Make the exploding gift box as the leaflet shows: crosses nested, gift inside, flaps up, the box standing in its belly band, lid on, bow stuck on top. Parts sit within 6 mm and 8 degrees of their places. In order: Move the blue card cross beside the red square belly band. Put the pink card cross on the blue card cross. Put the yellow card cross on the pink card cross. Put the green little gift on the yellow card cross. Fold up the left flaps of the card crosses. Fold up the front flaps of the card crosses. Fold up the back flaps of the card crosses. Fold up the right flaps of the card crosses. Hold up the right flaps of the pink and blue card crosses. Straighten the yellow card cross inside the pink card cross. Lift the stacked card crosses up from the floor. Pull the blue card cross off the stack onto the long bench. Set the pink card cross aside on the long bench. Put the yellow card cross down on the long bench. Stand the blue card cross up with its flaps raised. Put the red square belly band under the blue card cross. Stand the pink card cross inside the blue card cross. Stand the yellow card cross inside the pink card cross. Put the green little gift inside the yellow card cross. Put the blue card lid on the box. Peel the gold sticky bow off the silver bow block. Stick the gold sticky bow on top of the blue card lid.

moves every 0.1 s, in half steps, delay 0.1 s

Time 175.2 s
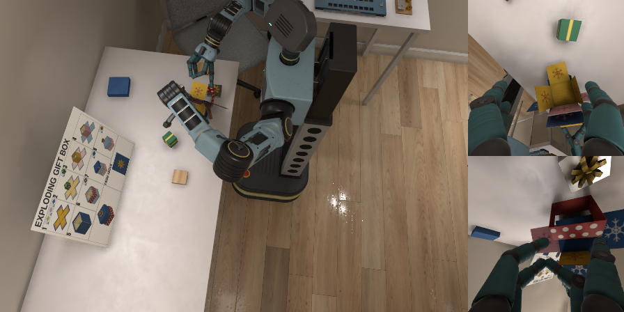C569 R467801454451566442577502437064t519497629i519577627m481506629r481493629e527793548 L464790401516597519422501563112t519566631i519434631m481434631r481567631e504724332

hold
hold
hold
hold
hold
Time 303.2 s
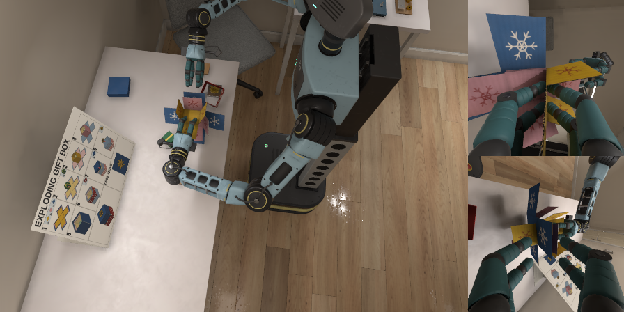C569 R469775427491562422493421439040t519472631i519528631m481528631r481472631e531748521 L464793397521515597502401515000t519506629i519495628m481495630r481506630e526774322

hold
hold
hold
hold
Lm500522487r500481489
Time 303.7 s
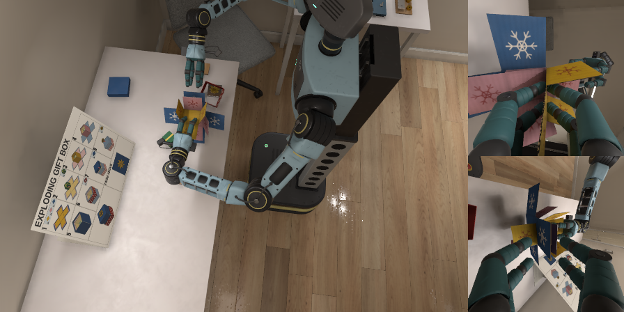C569 R469775427492562422493421439040t519472631i519528631m481528631r481472631e531748521 L464793397521515597502401515000t519506629i519495628m481495630r481506630e526774322

hold
hold
hold
hold
hold
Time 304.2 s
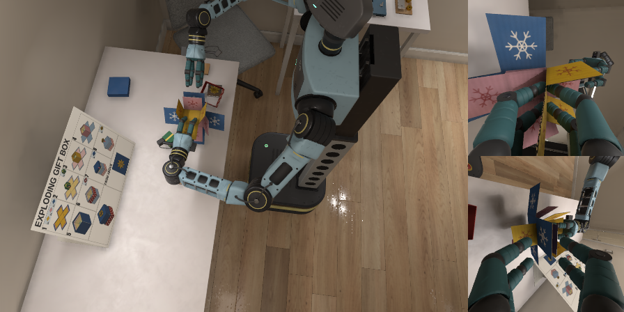C569 R469775427491562422493421439040t519472631i519528631m481528631r481472631e531748521 L464793397521515597502401515000t519506629i519495628m481495630r481506630e526774322

hold
hold
hold
hold
hold
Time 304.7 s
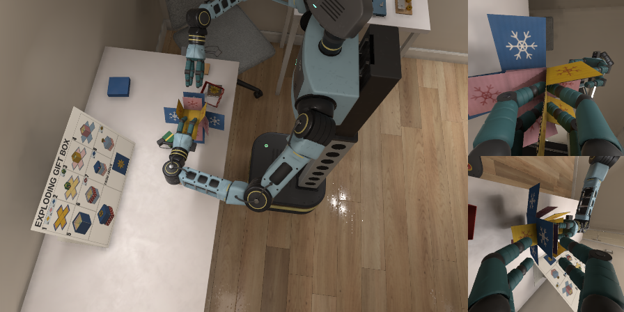C569 R469775427491562422493421439040t519472631i519528631m481528631r481472631e531748521 L464793397521515597502401515000t519506629i519495628m481495630r481506630e526774322

hold
hold
hold
hold
hold
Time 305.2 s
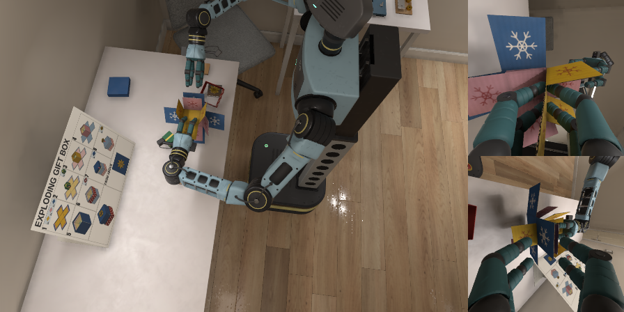C569 R469775427491562422493421439040t519472631i519528631m481528631r481472631e531748521 L464793397521515597502401515000t519506629i519495628m481495630r481506630e526774322

hold
hold
hold
hold
hold
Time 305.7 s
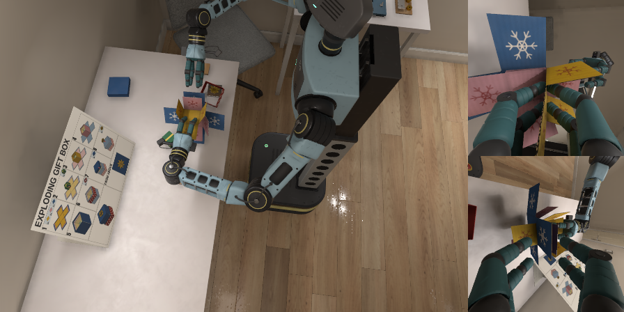C569 R469775427491562422493421439040t519472631i519528631m481528631r481472631e531748521 L464793397521515597502401515000t519506629i519495628m481495630r481506630e526774322

hold
hold
hold
hold
hold
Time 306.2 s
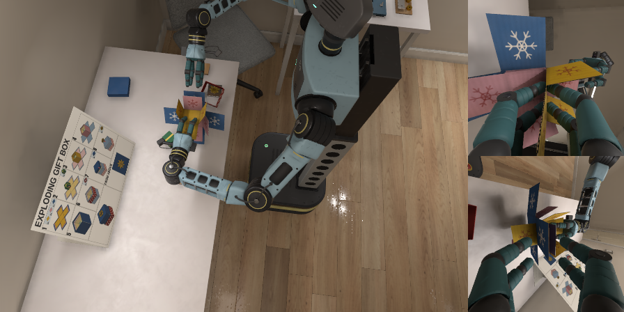C569 R469775427491562422493421439040t519472631i519528631m481528631r481472631e531748521 L464793397521515597502401515000t519506629i519495628m481495630r481506630e526774322

hold
hold
hold
hold
hold
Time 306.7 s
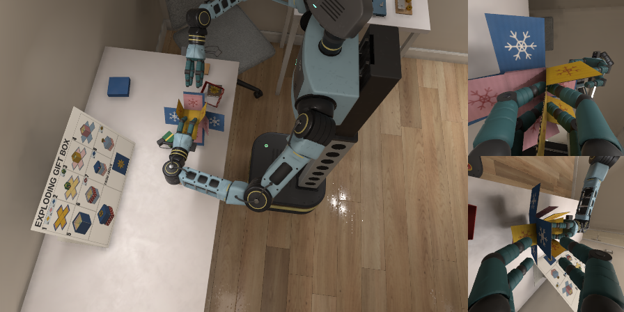C569 R469775427491562422493421439040t519472631i519528631m481528631r481472631e531748521 L464793397521515597502401515000t519506629i519495628m481495630r481506630e526774322

Lt500492496
hold
hold
hold
hold
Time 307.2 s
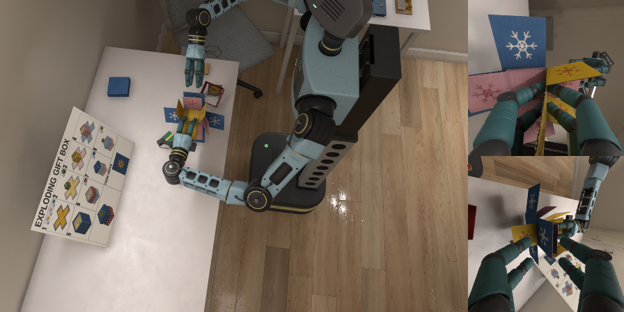C569 R469775427491562422493421439040t519472631i519528631m481528631r481472631e531748521 L464793397521515597502401515000t519507629i519495628m481495630r481506630e526774322

hold
hold
hold
hold
R503504502t500494500i500506500m500506500r500495500
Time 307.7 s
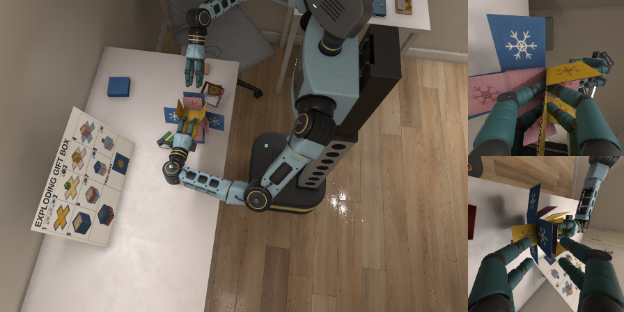C569 R469775427491562422493421439040t519472631i519528631m481528631r481472631e531748521 L464793397521515597502401515000t519507629i519495628m481495630r481506630e526774322

R502510504496500499500t500482500i500518500m500518500r500483500 Lm500523486
R504520505492500502500t500472500i500529500m500529500r500471500
R505526508489502502500t500472500i500531500m500532500r500468500e514516507
R505530508487500501500i500523499m500523499r500476499
R503530507487500501500t500489499i500513499
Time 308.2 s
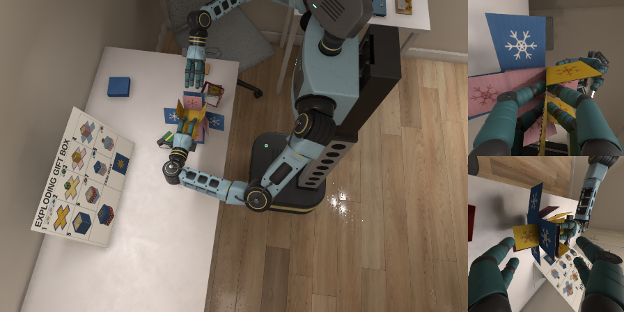C569 R469778428491558419494419442100t519441632i519557632m481558632r481442632e533750522 L464793397521515597502401515000t519507629i519495628m481495630r481507630e526774322

R503528507487500501500
R502524504489500502500
R503518502492500502500
R503514502494500501500
hold
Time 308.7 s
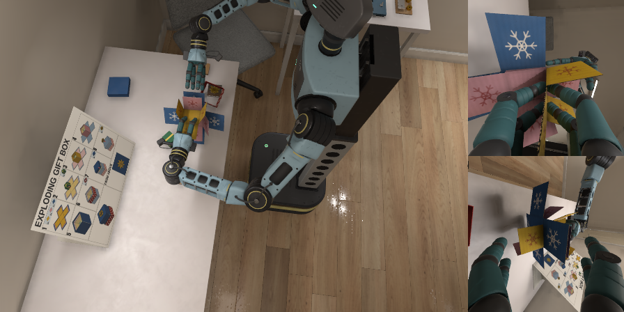C569 R469784429491552415494414449112t519434631i519566631m481565631r481434631e536755522 L464793397521516597502401515000t519507629i519495628m481495630r481507630e526774322

hold
hold
hold
hold
hold
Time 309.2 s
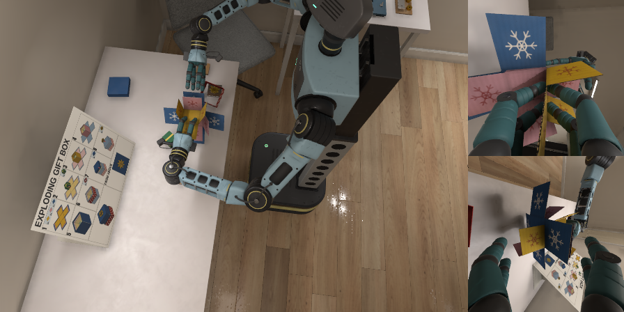C569 R469784429491551414494414450112t519434631i519566631m481565631r481434631e536755522 L464793397521515597502401515000t519507629i519495628m481495630r481507630e526774322

R502500497
R501502491
R500504488
R500506488
R500506488
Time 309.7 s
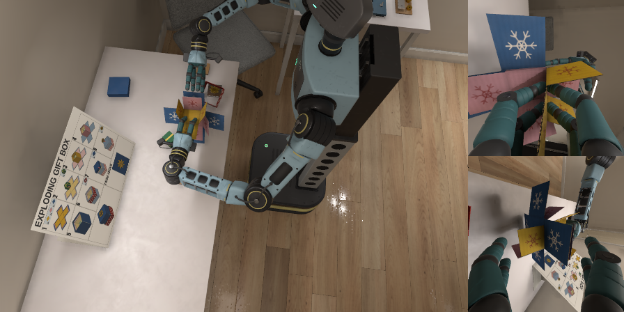C569 R469785428491551414494414450112t519434631i519566631m481565631r481434631e536756521 L464793397521515597502401515000t519507629i519495628m481495630r481507630e526774322

R502506487
R502506487
R502508487
R500508488
R500508488
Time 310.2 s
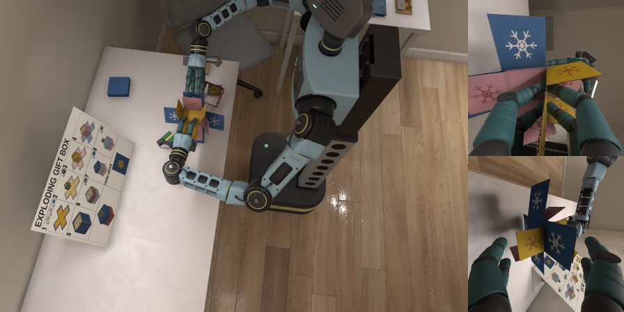C569 R469787425491551414494414449112t519434631i519566631m481565631r481434631e535757520 L464793397521515597502401515000t519507629i519495628m481495630r481507630e526774322

R502506487
R502506487
R502506487
R500508488
R500506488
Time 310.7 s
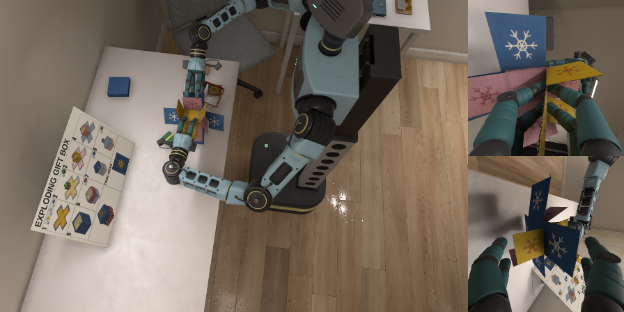C569 R469788422491551414494414450112t519434631i519566631m481565631r481434631e533758518 L464793397521515597502401515000t519507629i519495628m481495630r481507630e526774322

R500506488
R500506488
R500506488
R500506488
R500506488
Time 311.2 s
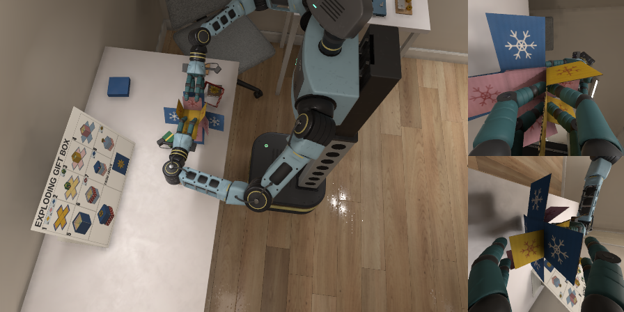C569 R468790420491551414494414449112t519434631i519566631m481565631r481434631e532759516 L464793397521515597502401515000t519507629i519495628m481495630r481507630e526774322

R500506488
R500506488
R501504491
hold
hold
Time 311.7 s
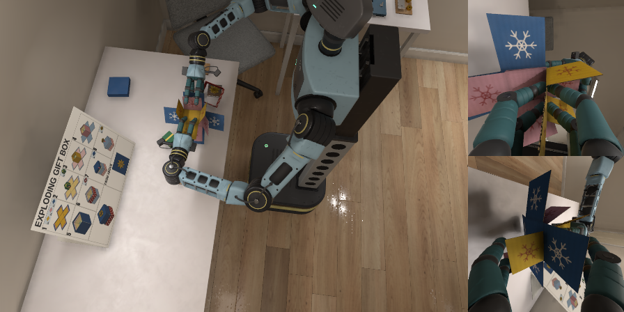C569 R468791417491551414495414449112t519434631i519566631m481565631r481434631e531759515 L464793397521515597502401515000t519507629i519495628m481495630r481507630e526774322

Lt500492497i500514493m500524485
hold
hold
hold
hold
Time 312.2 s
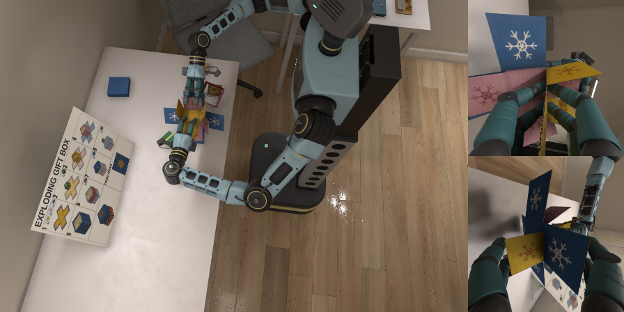C569 R468791417491551414494414449112t519434631i519566631m481565631r481434631e531760514 L464793397521515597502401515000t519507629i519495629m481496630r481507630e526774322

hold
hold
hold
hold
hold
